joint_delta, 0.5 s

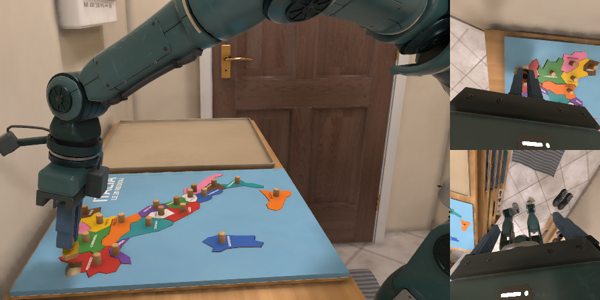R joints 96 34 -61 118 -69 115 -90, 332 -120 331, 0 0 -100, 0 -100 0, 110. L joints 46 105 -81 76 -73 50 -160, 241 728 69, 12 15 -98, 78 -62 0, 10. Torso joints 443. Base. Camera -314 849 375, 77 -55 -32, -59 -81 0

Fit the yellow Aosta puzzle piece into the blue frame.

L496485484487508480490490
